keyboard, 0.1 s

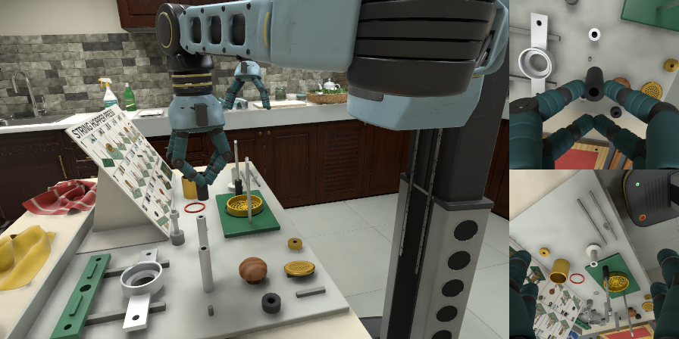R -30 125 973, -8 97 -25, 95 0 -30, 112, tips 18 -66 131, 19 66 131, -19 66 131, -19 -66 131. L -95 173 461, 0 100 0, 92 0 39, 14, tips 18 15 131, 19 -15 131, -19 -7 128, -19 6 127. Base. Camera 377, -1 34 94, 100 4 0

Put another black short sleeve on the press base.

L> d4 r9 w5 q4 x14
